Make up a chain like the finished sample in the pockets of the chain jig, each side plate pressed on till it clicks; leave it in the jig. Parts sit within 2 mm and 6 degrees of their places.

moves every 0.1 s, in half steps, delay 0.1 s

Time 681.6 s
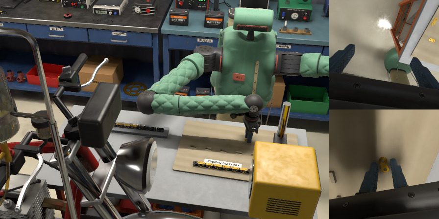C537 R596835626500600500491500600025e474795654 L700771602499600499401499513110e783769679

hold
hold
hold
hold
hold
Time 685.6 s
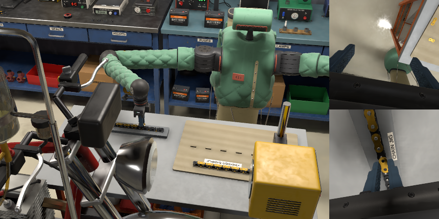C537 R465826647501600500518500598015e416797760 L699770602499600499401499513110e783770679

R502496502500500502500
hold
hold
hold
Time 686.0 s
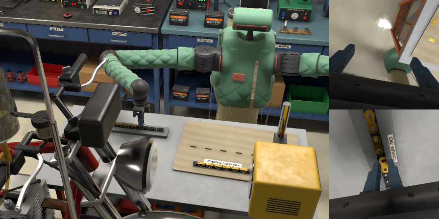C537 R465826647500600500518500598015e416797760 L700770602499600499401499513110e783770679

hold
hold
R502496502
R504496501
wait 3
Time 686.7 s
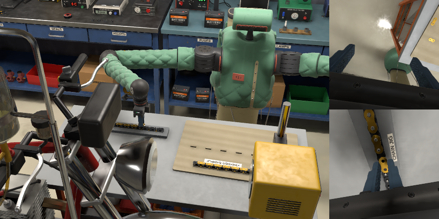C537 R465826647500600500518500598015e416797760 L700770602499600499401499513110e783770679

R502500500
R502502498
R500502498
R500502500
hold
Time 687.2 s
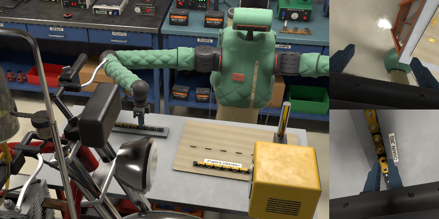C537 R465827646500600500518500598015e416797760 L700770602499600499401499513110e783770679

hold
hold
R502498500
hold
R500500500
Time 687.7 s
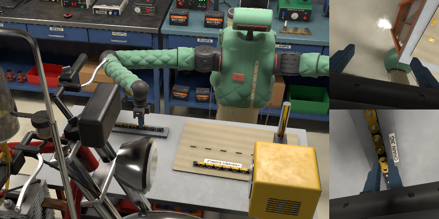C537 R465828646500600500518500598015e416797760 L700770602499600499401499513110e783770679

R500498502
hold
R502496502
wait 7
R500498502
hold
R500500502
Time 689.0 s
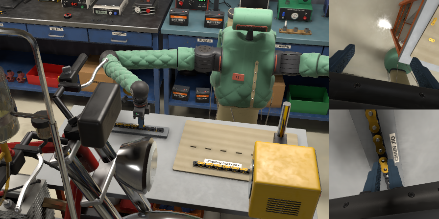C537 R465828646500600500518500598015e416798760 L700770602499600499401499513110e783770679

hold
R502498502
R502498502
R502500502
hold
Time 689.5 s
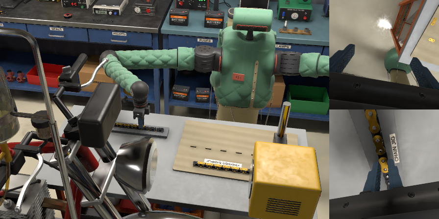C537 R465828646500600500518500598015e416798760 L700770602499600499401499513110e783770679

hold
R502502500
hold
hold
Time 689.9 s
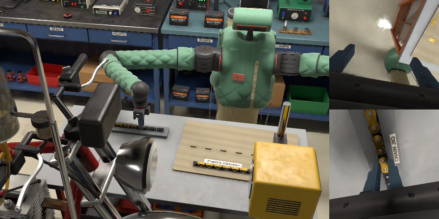C537 R465829646500600500518500598015e416798760 L700770602499600499401499513110e783770679

R502500502
hold
hold
hold
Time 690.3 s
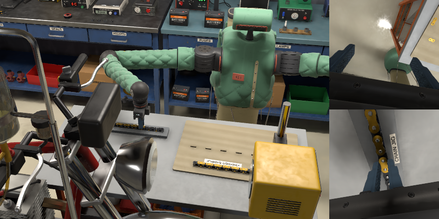C537 R465829646500600500518500598015e416798760 L700770602499600499401499513110e783770679

R502502500
R502504502
R502506502
hold
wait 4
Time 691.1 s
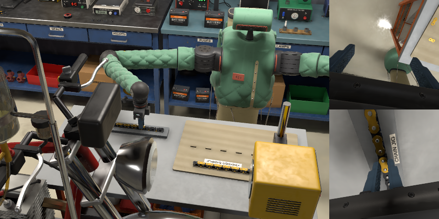C537 R465829646500600500518500598015e416798760 L700770602499600499401499513110e783770679

R502502500
R502500502
R502498502
R502496502
hold
R502494500
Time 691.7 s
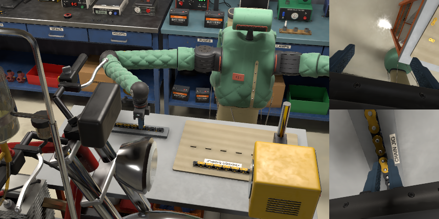C537 R465829646500600500518500598015e416798759 L700770602499600499401499513110e783770679

hold
hold
hold
hold
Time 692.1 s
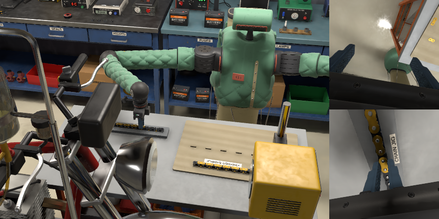C537 R465829646500600501518499598015e416798759 L699770602499600499401499513110e783770679

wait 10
R502496502
hold
hold
hold
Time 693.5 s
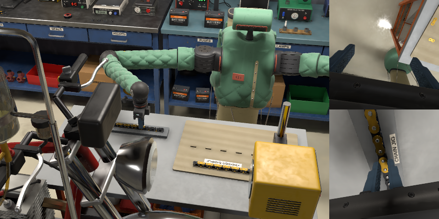C537 R465829646500600500518500598015e416798760 L699770602499600499401499513110e783770679

hold
hold
R502498502
hold
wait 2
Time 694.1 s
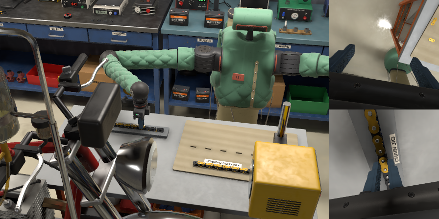C537 R465829646500600500518500598015e416798760 L699770602499600499401499513110e783770679

hold
hold
R502498502500500500514
R502498502500500500510
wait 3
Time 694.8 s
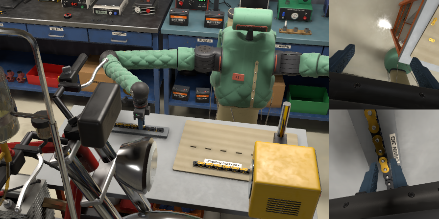C537 R465829646500600500518500598025e416798760 L700770602499600499401499513110e783770679

hold
R500476502
R506458501500500498500
R539460493
R576476484500502500500
